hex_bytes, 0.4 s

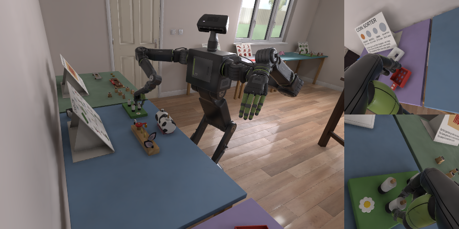R -194 585 1260, -3 100 0, -95 -3 31, 7, tips 15 32 124, 15 63 125, 7 45 63, -10 42 56, -22 42 51. L 299 319 684, -4 100 -8, 47 9 88, 96, tips 15 12 123, 21 -106 124, 4 -106 125, -13 -107 122, -28 -104 102. Base. Camera 650, 3 46 89, 100 -6 0

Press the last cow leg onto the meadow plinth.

8037F7866800800800FFF800800800800800800800800800800800800800800800800800800800800800000800800800800800800800800800800800800800800800800800800
